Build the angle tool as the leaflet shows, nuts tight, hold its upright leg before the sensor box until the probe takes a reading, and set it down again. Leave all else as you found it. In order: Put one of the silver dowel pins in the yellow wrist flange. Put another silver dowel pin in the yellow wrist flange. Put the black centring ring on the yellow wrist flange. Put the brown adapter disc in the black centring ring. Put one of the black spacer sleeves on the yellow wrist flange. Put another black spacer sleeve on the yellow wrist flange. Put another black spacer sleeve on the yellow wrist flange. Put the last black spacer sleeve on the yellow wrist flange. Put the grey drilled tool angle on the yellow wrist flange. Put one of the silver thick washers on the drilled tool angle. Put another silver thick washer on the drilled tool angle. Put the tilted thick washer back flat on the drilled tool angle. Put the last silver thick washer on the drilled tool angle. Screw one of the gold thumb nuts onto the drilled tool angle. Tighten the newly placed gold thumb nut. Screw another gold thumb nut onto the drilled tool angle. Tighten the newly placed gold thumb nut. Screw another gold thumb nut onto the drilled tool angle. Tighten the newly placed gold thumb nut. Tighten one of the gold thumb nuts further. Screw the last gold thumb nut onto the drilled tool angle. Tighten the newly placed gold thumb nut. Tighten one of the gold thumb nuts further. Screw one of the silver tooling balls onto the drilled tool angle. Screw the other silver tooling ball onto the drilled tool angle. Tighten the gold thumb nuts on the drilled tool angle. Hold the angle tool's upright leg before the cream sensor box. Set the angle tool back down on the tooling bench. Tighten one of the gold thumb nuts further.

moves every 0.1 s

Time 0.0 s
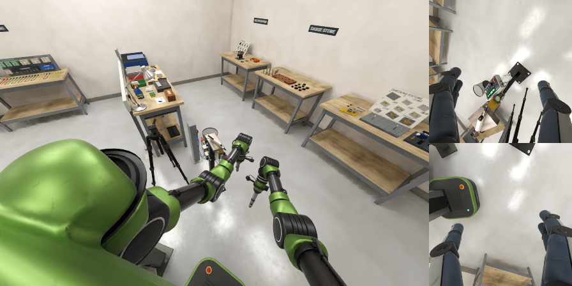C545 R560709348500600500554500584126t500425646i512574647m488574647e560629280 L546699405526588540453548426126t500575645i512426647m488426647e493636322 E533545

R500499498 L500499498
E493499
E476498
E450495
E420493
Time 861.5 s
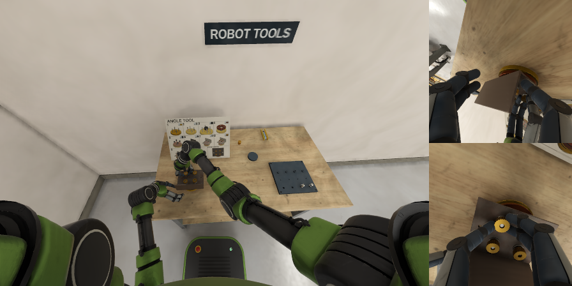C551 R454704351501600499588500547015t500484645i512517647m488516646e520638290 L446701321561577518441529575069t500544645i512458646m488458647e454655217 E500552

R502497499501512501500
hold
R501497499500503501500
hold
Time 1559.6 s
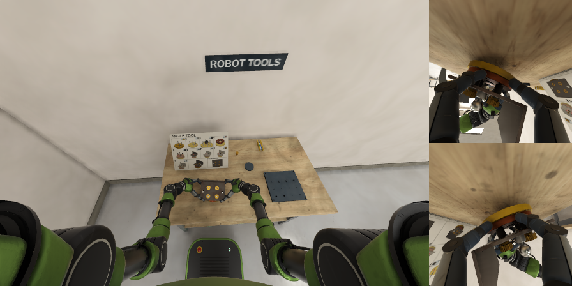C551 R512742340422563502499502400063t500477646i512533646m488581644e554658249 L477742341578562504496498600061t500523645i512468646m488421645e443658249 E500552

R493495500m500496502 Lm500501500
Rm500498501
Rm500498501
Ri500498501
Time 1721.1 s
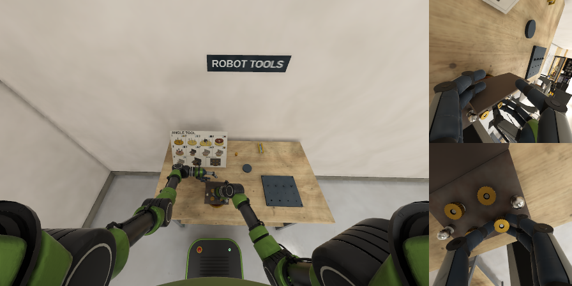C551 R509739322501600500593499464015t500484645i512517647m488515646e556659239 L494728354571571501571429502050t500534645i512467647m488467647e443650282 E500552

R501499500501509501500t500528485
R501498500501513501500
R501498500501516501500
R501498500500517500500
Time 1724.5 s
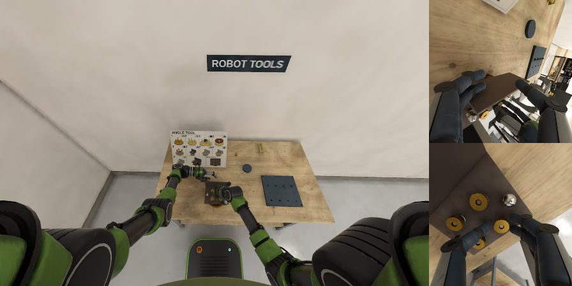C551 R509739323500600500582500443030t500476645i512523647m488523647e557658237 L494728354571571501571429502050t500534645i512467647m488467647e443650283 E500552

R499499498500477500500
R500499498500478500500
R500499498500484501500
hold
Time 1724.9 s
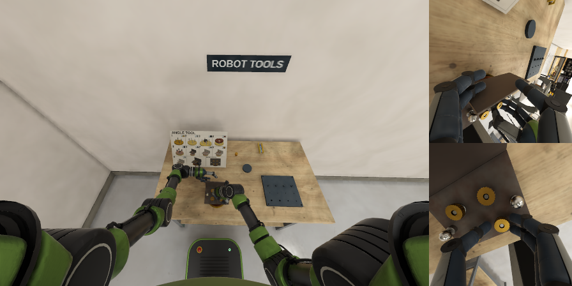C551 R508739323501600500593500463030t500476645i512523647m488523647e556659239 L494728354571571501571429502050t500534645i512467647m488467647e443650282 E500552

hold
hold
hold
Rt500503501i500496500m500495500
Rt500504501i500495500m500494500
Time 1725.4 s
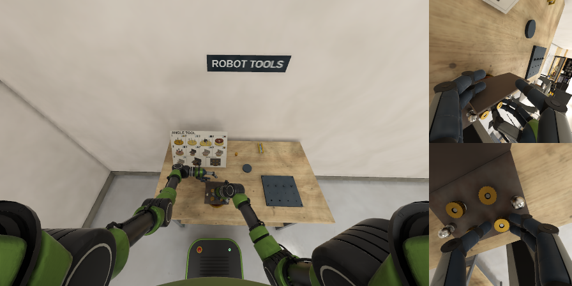C551 R508739323500600500594500466028t500477645i512522647m488522647e556659239 L494728354571571501571429502050t500534645i512467647m488467647e443650282 E500552

Rt500504500i500495500m500494500
R500500499t500506500i500495500m500494500
Rt500506500i500498500m500494500
Rt500505500i500500499m500499500
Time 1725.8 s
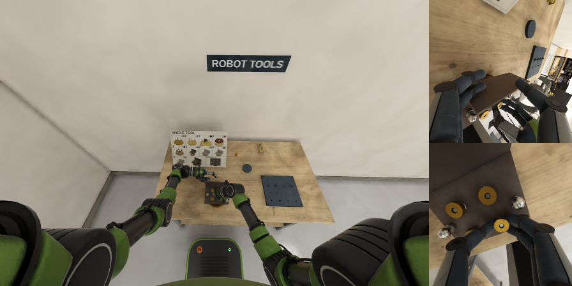C551 R508739323500600500594500466018t500482646i512518647m488516648e556659239 L494728354571571501571429502050t500534645i512467647m488467647e443650283 E500552

Rt500510496i500491497m500491497
Rt500520490i500482493m500483492
R500500499500501500500t500528484i500475490m500476488
R500499499500506500500
R500499499500511500500m500477489
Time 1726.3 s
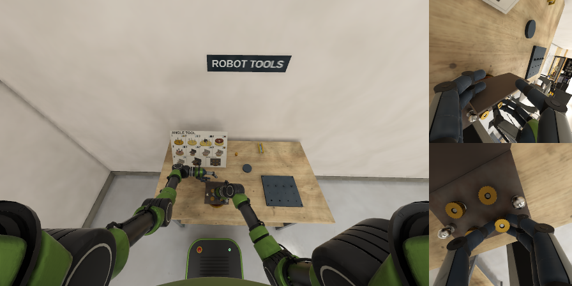C551 R508739322500600500594500465014t500485645i512517646m488515646e556659239 L494728354571571501571429502050t500534645i512467647m488467647e443650282 E500552

R500499499500516500500i500476490
R500499499500517500500
R501499499500514500500
hold
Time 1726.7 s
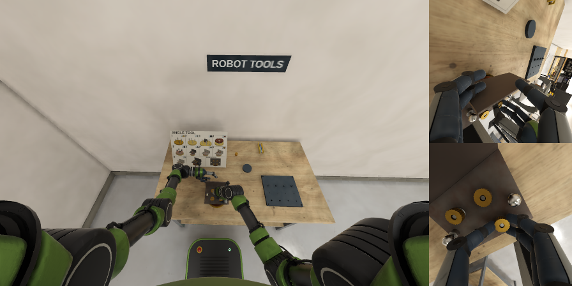C551 R508739323500600500587500450014t500485645i512517646m488514646e557658238 L494728354571571501571429502050t500534645i512467647m488467647e443650282 E500552

hold
hold
hold
R501499499500505500500
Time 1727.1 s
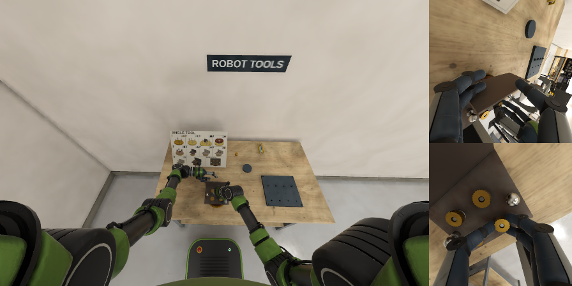C551 R508739322500600500585500448014t500484645i512517646m488514646e557658237 L494728354571571501571429502050t500534645i512467647m488467647e443650282 E500552

R501499499500508500500
R501499499500512500500
R501498499500513500500
R500499499500514500500
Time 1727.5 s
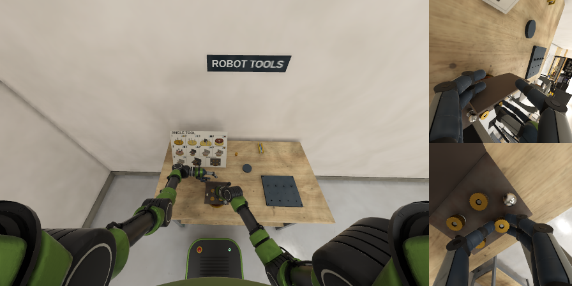C551 R509739323500600499579499438014t500484645i512515646m488515646e557658237 L494728354571571501571429502050t500534645i512467647m488467647e443650282 E500552

R500499499500513500500
hold
R499499499500506500500
hold
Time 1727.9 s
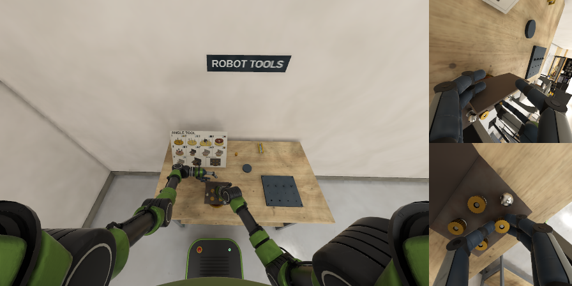C551 R509739323501600499573499432014t500484645i512515646m488516646e557658236 L494728354571571501571429502050t500534645i512467647m488467647e443650282 E500552

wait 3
Rt500514494i500489496m500487496
Rt500499500i500499500m500499500
R500499498t500499500i500501500m500501500
Rt500498500i500503500m500502500
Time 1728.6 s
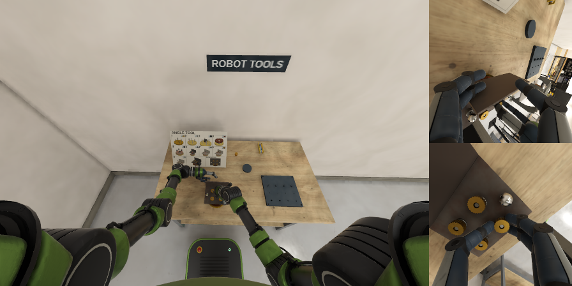C551 R508739323501600499572499431019t500482645i512517647m488518647e557658236 L494728354570571501571430502050t500534645i512467647m488467647e443650282 E500552

Rt500497500i500503500m500503500
Rt500495500i500505500m500505500
Rt500495500i500505499
Ri500503500
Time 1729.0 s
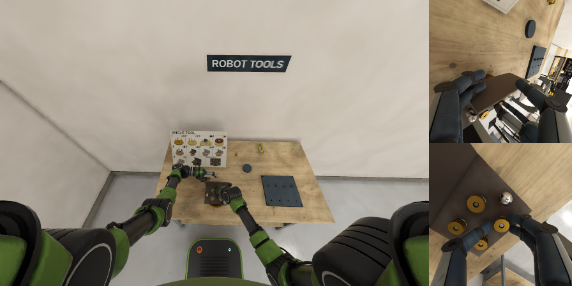C551 R509739323501600499572499431028t500477645i512522646m488522647e558658236 L494728354571571501571429502050t500534645i512467647m488467647e443650283 E500552

hold
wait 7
R500500499501493500500
R500500499501486500500
R500500499500479500500
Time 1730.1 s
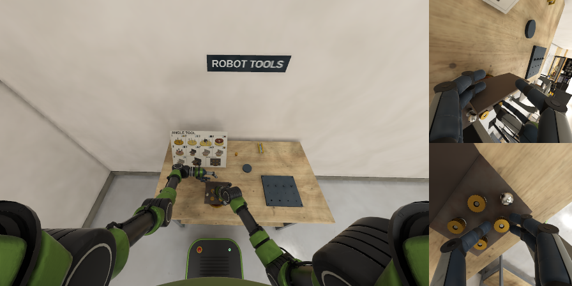C551 R508739323501600500576499435030t500476645i512523647m488523647e557658236 L494728354571571501571429502050t500534645i512467647m488467647e443650283 E500552

R500500499500476500500
R499499499500475501500
R500499499500476501500
R500499499500482501500
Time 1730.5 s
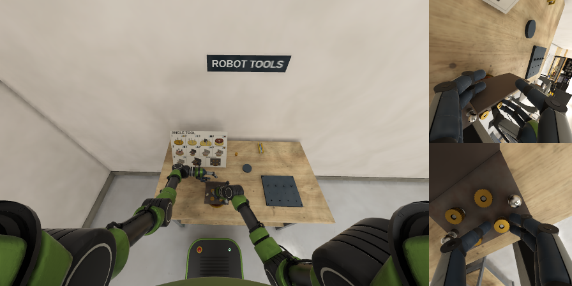C551 R508739323500600500590500456030t500476645i512523647m488523647e556659238 L494728354571571501571429502050t500534645i512467647m488467647e443650282 E500552

R500499498500488500500
hold
hold
hold
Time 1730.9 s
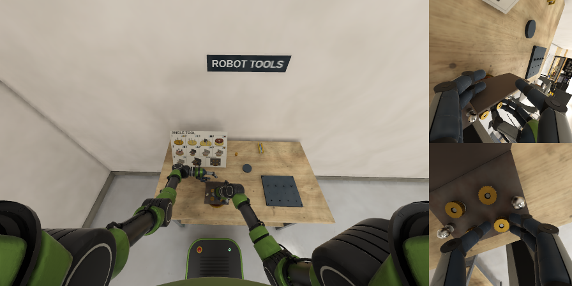C551 R508739322500600500594500466030t500476645i512523647m488523647e556659239 L494728354571571501571429502050t500534645i512467647m488467647e443650282 E500552

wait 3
Rt500503501i500496500m500495500
Rt500504501i500495500m500494500
Rt500504500i500495500m500494500
Rt500506500i500495500m500494500
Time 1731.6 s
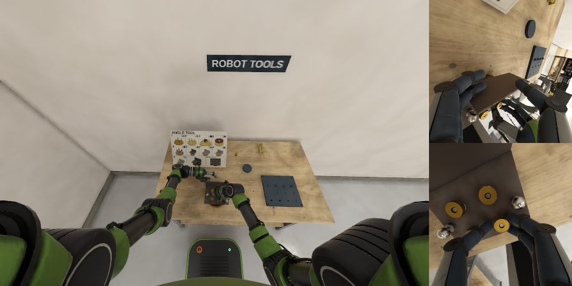C551 R508739322500600500594500466022t500479646i512519647m488518647e556659239 L494728354571571501571429502050t500534645i512467647m488467647e443650282 E500552

Rt500506500i500499500m500494500
Rt500505500m500499500
Rt500507497i500493498m500493497
Rt500519490i500482493m500483492
Rt500530483i500473488m500474487
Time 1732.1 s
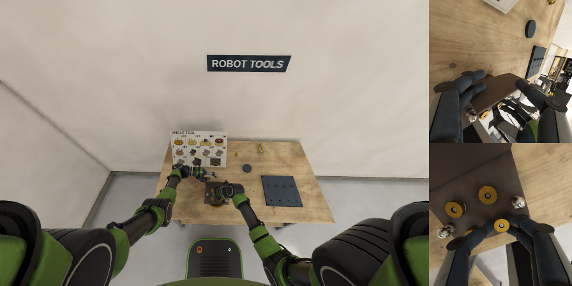C551 R508739322500600500594500466016t500483645i512517647m488515647e556659239 L494728354571571501571429502050t500534645i512467647m488467647e443650283 E500552

Rt500532481i500472486m500472486
R500499500500501500500
R501499500500506500500
R501498500500512500500m500474487
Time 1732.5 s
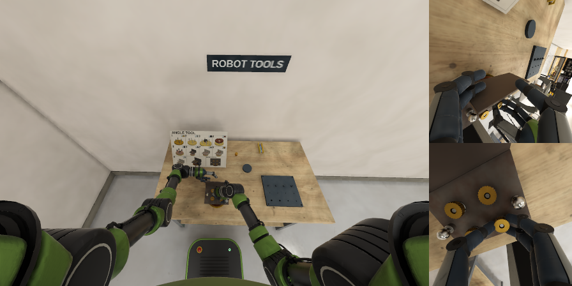C551 R508739322501600500594499465014t500484644i512517646m488514646e556659239 L494728354571571501571429502050t500534645i512467647m488467647e443650282 E500552

R501498500500516500500
R500498500501517501500
R501498500501513501500
hold
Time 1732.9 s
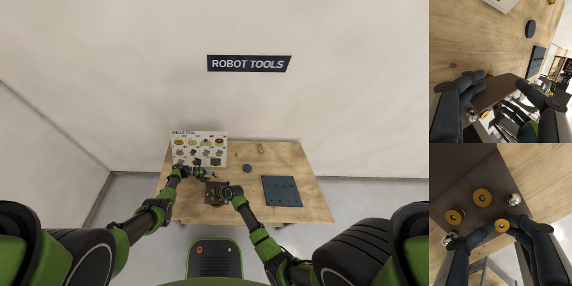C551 R508739322500600500586500449014t500484644i512517646m488513646e557658238 L494728354571571501571429502050t500534645i512467647m488467647e443650283 E500552

R501498500
hold
R501498500500502500500
hold
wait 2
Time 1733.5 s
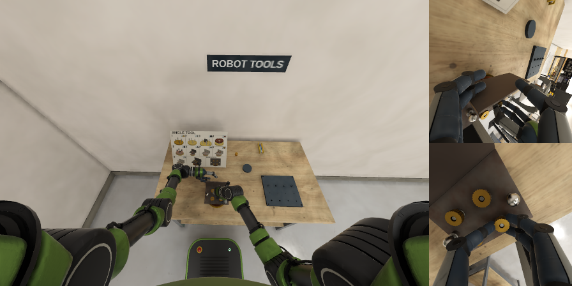C551 R508739322500600500585500448014t500484644i512517646m488513646e557658237 L494728354571571501571429502050t500534645i512467647m488467647e443650282 E500552

R501498500500505500500
R501498500500509500500
R501499500500512500500
R502499500501514500500
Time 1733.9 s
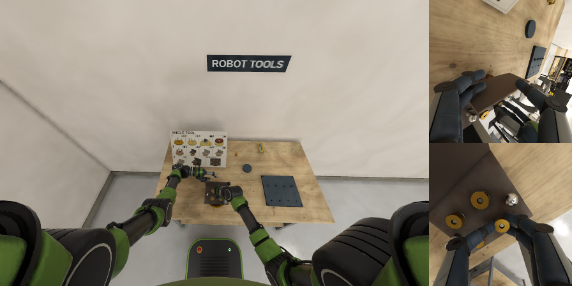C551 R508739323500600499581499441014t500484644i512516646m488514646e557658237 L494728354571571501571429502050t500534645i512467647m488467647e443650282 E500552

R502499499501514500500
R501499499501513500500
R501499499500510500500
hold
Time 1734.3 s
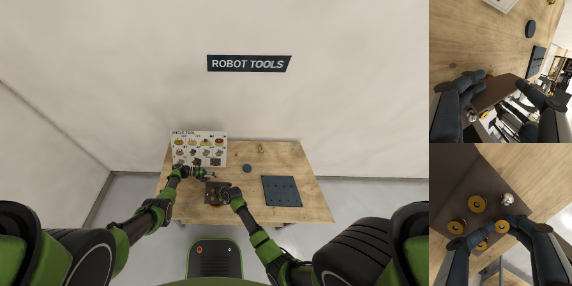C551 R509739323501600500574499433014t500484644i512515646m488515646e558658236 L494728354571571501571429502050t500534645i512467647m488467647e443650282 E500552

Ri500475488m500472486
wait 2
Rt500524488i500481492m500478491
Rt500509497i500493498m500492498
R500499498t500499500i500501500m500501500
R500499498t500498500i500502500m500502500
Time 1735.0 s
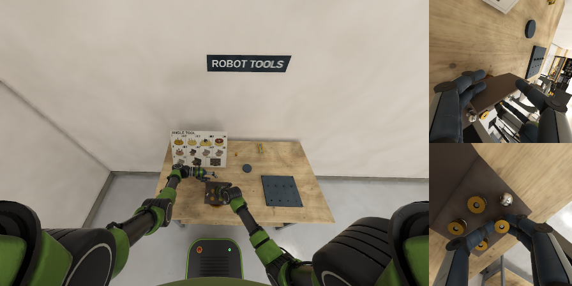C551 R509739323500600499572499431016t500483645i512516646m488517647e558658236 L494728354571571501571429502050t500534645i512467647m488467647e443650282 E500552

Rt500497500i500503500m500503500
Rt500497500i500503500m500504500
Rt500495500i500505500m500505500
hold
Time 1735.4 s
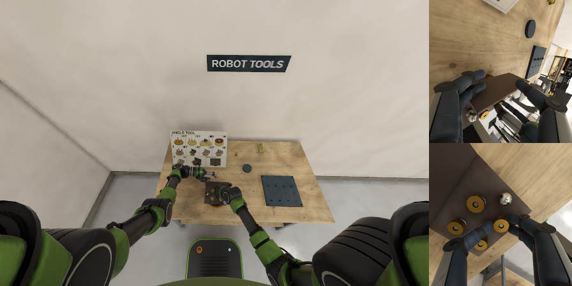C551 R509739323501600500572499431025t500478645i512520647m488521647e558658236 L494728354571571501571429502050t500534645i512467647m488467647e443650283 E500552

hold
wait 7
R500495499 L500496502
R499489500 L500492505
R500482500 L499486507
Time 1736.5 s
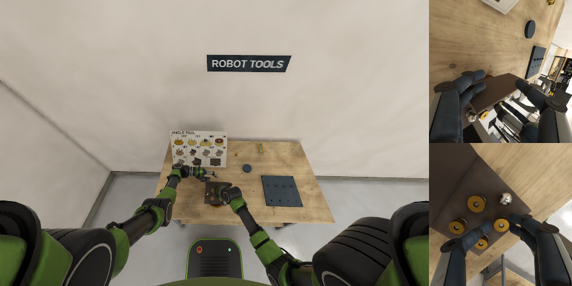C551 R509738323500600500572499430030t500476645i512523647m488523647e558658236 L494727354571571501571429502050t500534645i512467647m488467647e443650283 E500552

R501477500 L496479507
R504472499 L491471505
R506467497 L487465502
R512464495500498500500 L485464499
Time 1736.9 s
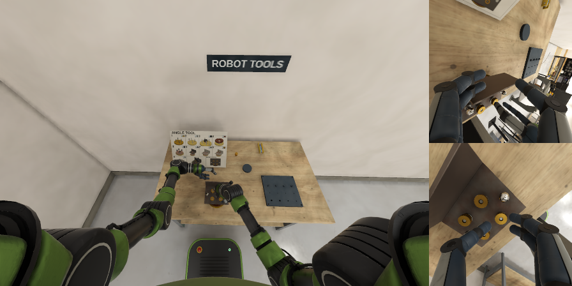C551 R509730323500600500572499431030t500476645i512523647m488523647e559658234 L492720356570571501571430502050t500534645i512467647m488467647e442651279 E500552

R518464493500496500500 L483467498
R524467492500493500500 L477472493
R526471494500492500500 L471478491
R520480496 L475486490
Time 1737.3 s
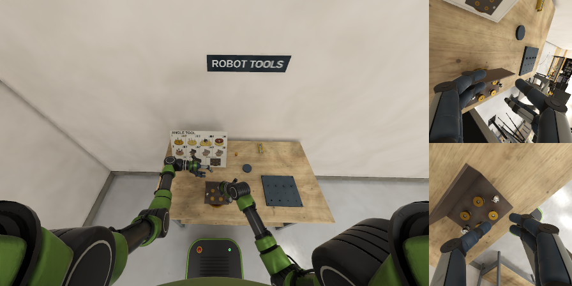C551 R516719321500600500576500435030t500476645i512523647m488523647e560657229 L485710356570571501571430502050t500534645i512467647m488467647e441654273 E500552

L485492494
hold
hold
hold
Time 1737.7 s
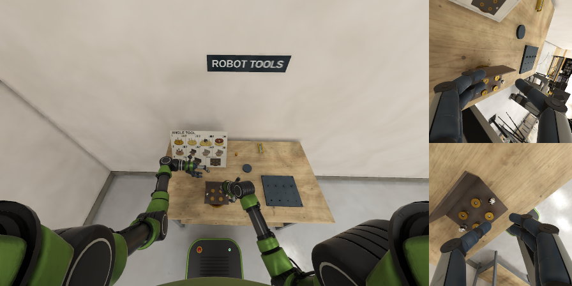C551 R519716321500600500578500437030t500476645i512523647m488523647e559657228 L481709354571571501571429502050t500534645i512467647m488467647e440654271 E500552

R500499499
hold
R502498498t500496501i500505500m500505500 L498498497t500504500i500496500m500495500
R512493496500497500500t500487501i500513500m500513500 L488493493t500513500i500487500m500487500
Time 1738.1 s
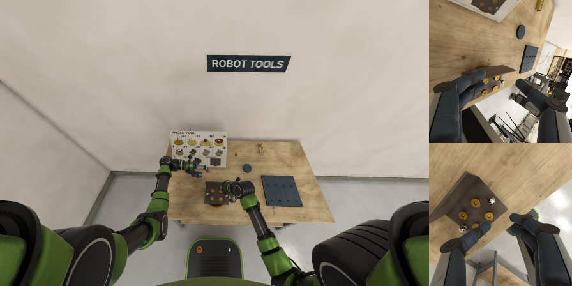C551 R519716321500600500578500437035t500473646i512525647m488525647e559657228 L481708354571571501571429502054t500536645i512465647m488465647e440654271 E500552

R523487494500494500500t500480500i500520500m500521499 L476488487t500521500i500480500m500480500
R532482492500492500500t500475500i500525500m500525500 L467486483t500525500i500475500m500475500
R536481491500491500500t500474500i500527500m500527500 L464487479t500518500i500481500
R535481491500491500500t500480500i500521500m500521500 L464489477
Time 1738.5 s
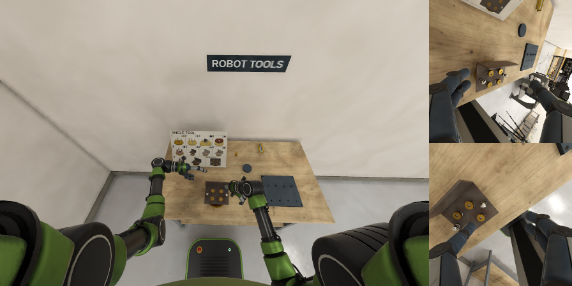C551 R528711319500600500583500444094t500444646i512555647m488555648e558657224 L471704349571571502571429502106t500562646i512439647m488439647e439655267 E500552

R533483493500492500500t500488499m500512499 L465492477
R528486494500494500500i500505499 L467494479
R524488496500496499500 L470495482
R518491497 L475496484
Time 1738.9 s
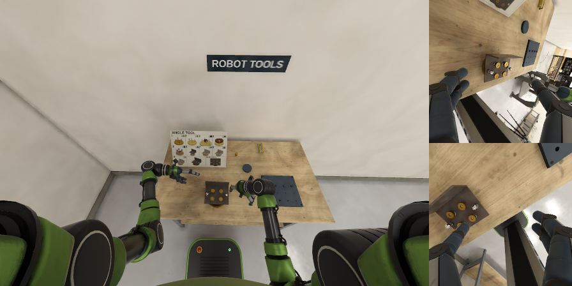C551 R536707317500600500586500449109t500436645i512562647m488562647e555656222 L462703344571571502571429502109t500564646i512437647m488438647e437656262 E500552

R513492497 L480497487
R508495497500499500500 L485497489
R504497498 L489498491
L493498494
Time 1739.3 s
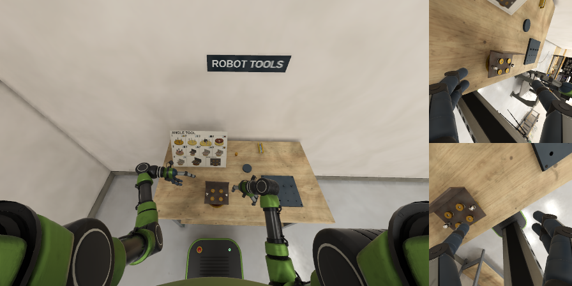C551 R540705317500600500587500450110t500436645i512563647m488563647e554656222 L456702340571571502571429502109t500564646i512437647m488438647e437657260 E500552

hold
hold
hold
hold
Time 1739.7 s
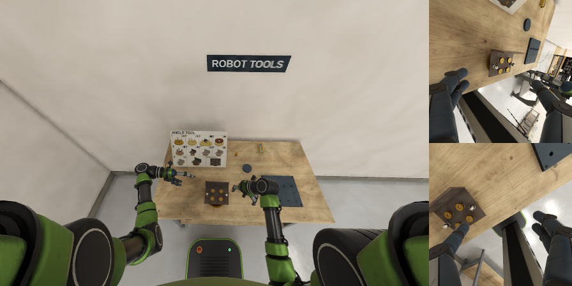C551 R540705317500600500587500450110t500436645i512563647m488563647e554656222 L455702339571571501571429502109t500564646i512437647m488438647e436657260 E500552

hold
hold
hold
hold
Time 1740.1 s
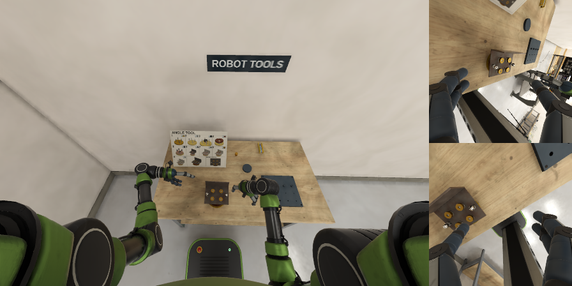C551 R540705317500600500587500450110t500436645i512563647m488563647e554656222 L455702339571571501571429502109t500564646i512437647m488438647e436657260 E500552

done
